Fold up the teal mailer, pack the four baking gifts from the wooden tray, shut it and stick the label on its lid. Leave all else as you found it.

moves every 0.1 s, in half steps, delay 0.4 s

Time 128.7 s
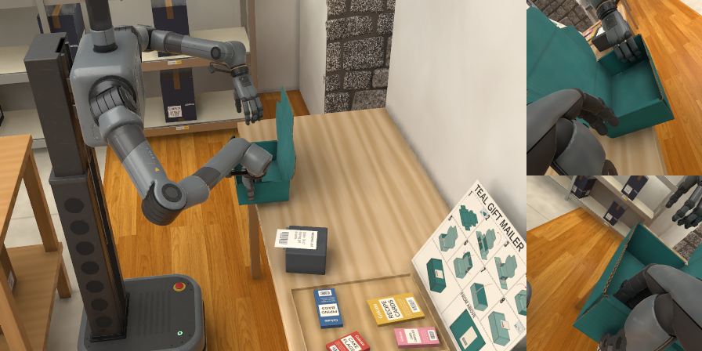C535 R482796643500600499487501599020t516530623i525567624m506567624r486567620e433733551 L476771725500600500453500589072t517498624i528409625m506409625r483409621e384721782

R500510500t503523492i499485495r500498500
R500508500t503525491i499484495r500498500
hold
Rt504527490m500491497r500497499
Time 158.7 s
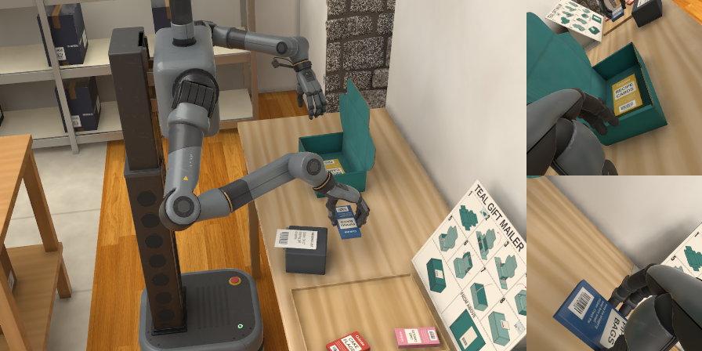C535 R551778590506599488599496514050t515514624i527580625m506580625r485576621e444741553 L531771732500600500453500588072t517498624i528409625m506409625r483409621e439721789

R504500607502496500500
R494500607
R486500605500498500500
R482498604500498500500
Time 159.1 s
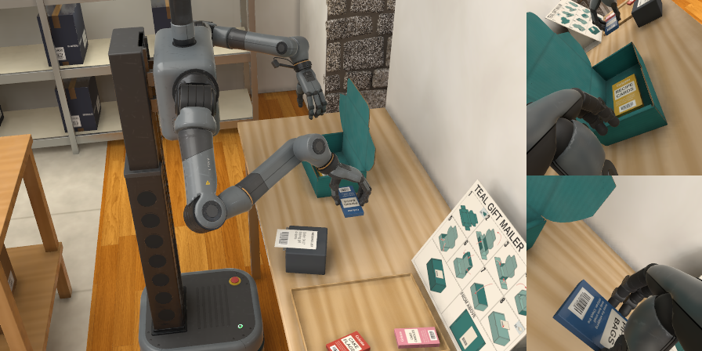C535 R556778613507599489599495515050t515514624i527580625m506580625r485576621e458749560 L531771732500600500453500588072t517498624i528409625m506409625r483409621e439721789

R482498604500496500500t500522496m500492498e543520561
R482500606e542516565
R482500606502498502500e539514571
R484502605
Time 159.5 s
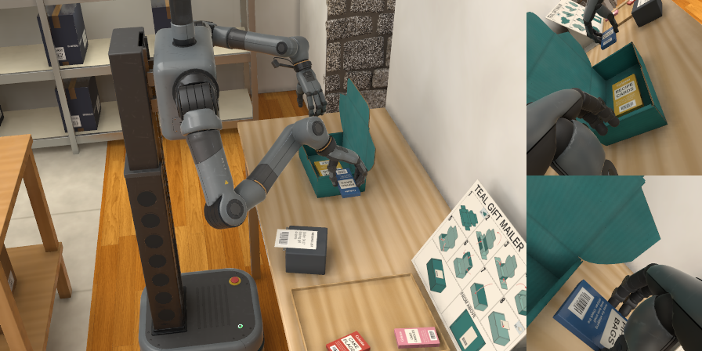C535 R555778637507599489598495517050t515514624i527580625m506580625r485576621e470756572 L531771732500600500453500588072t517498624i528409625m506409625r483409621e439721789

R486506605
R491508600
R494508584
R495506556
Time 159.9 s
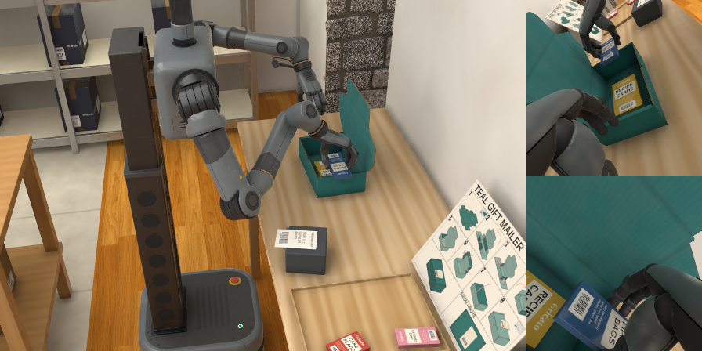C535 R551778660507599489598495519050t513513623i527579625m506580625r485576621e479760587 L531771732500600500453500588072t517498624i528409625m506409625r483409621e439721789

R497502524500498498500t503522497
hold
R500500498
hold
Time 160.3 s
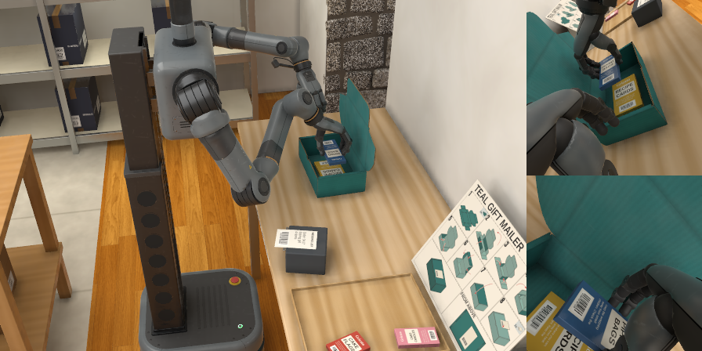C535 R549780681506599489598496519050t513513623i527579625m506580625r485576621e485761604 L531771732500600500453500588072t517498624i528409625m506409625r483409621e439721789

R500512500
R500534500
R500558500e490504488
R500580498e488504488
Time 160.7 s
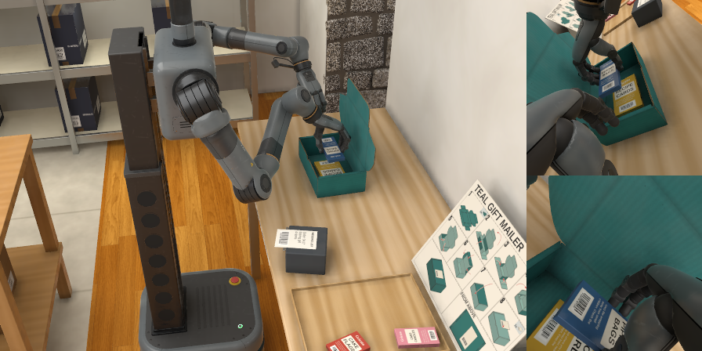C535 R549780684507599489598495520050t514513623i527579625m506580625r485576621e485761606 L530771732500600500453500588072t517498624i528409625m506409625r483409621e439721789

R500578498e486506489
R498560500e489504496
R500534500t501511499i500495500m500496500r500499500e494502499
R500514500t501500500i500499500m500499500r500500501e498500500
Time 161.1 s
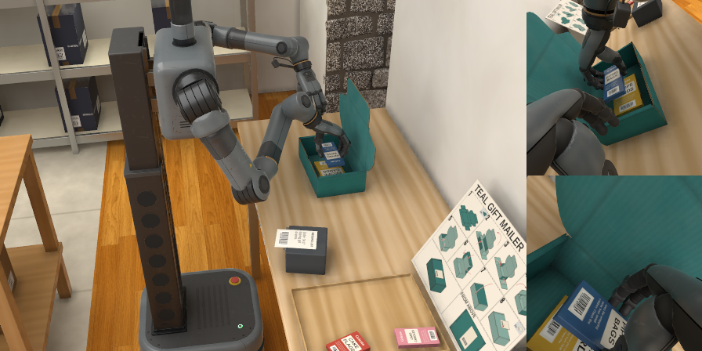C535 R549787684507599489598495520050t514513623i527579625m506580625r485576621e484761604 L530771732500600500453500588072t517498624i528409625m506409625r483409621e439721789

Rt500499500i500501500m500501500r500501500
Rt500498500i500501500m500501500r500502500
Rt500498500i500502500m500502500r500503500
Rt501497500i500502500m500503500r500504500
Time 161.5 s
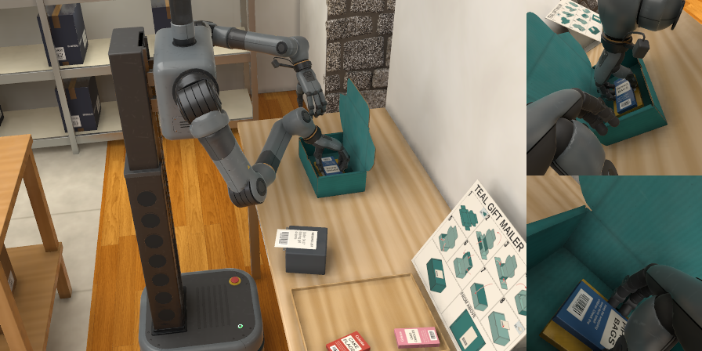C535 R549799684507599489598495520050t514513623i527580625m506580625r485576621e482762603 L530771732500600500453500588072t517498624i528409625m506409625r483409621e439721789

Rt502490500i501508499m500508499r499513500
Rt503489501i501507500
Rt504489500i500504500m500503500
Rt505490500r500502500
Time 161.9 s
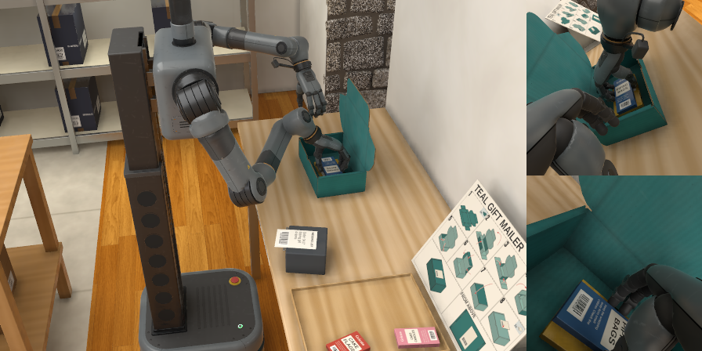C535 R549799684507599489598495520054t513512623i527582625m506583625r485577621e482762603 L530771732500600500453500588072t517498624i528409625m506409625r483409621e439721789

Rt505491499
R496504499500500500500t503496500r500499500
hold
R498504500t502499500
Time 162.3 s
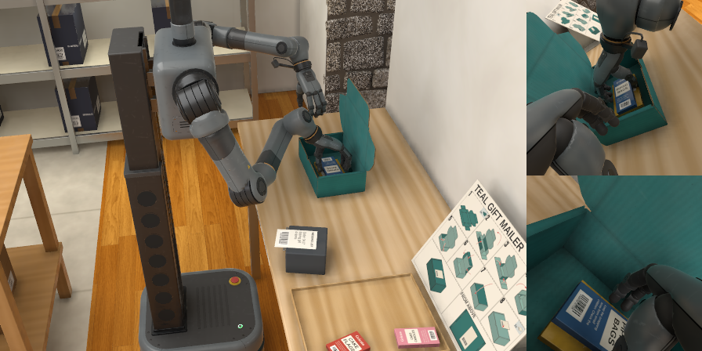C535 R550799684507599489598495520066t514507624i527589625m506590624r484590621e482762603 L530771732500600500453500588072t517498624i528409625m506409625r483409621e439721789

Rt500505500i500498500m500499500r500495500
Rt499510501i500496500m500498500r501494500
hold
R500490500t499509501i500496500m500497500r500497500
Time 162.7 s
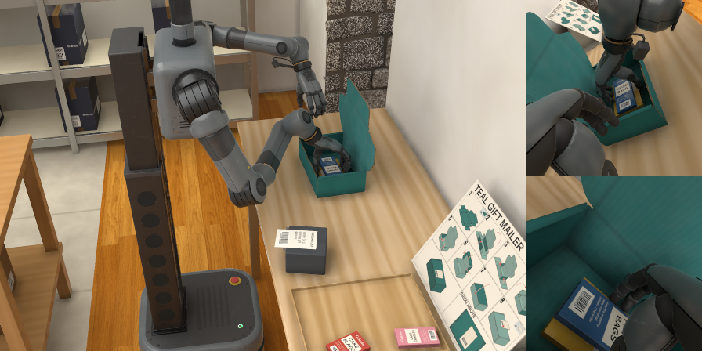C535 R549800684507599489598496520073t518500623i527589625m506589625r484589621e482762603 L530771732500600500453500588072t517498624i528409625m506409625r483409621e439721789

R500468500
R499440496500502500500
R496418487500504500500t500496499i500504500m500502500r499506500
R496418467500508498500
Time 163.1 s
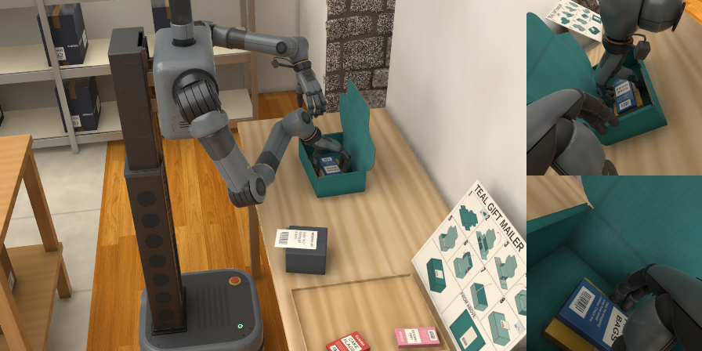C535 R549800684507599489598495520070t517502624i527588625m506589625r484584621e482762603 L530771732500600500453500588072t517498624i528409625m506409625r483409621e439721789

R498446459502510498500
R499480473r500502500e499498485
R502496492500504500500e505498495
R502500500
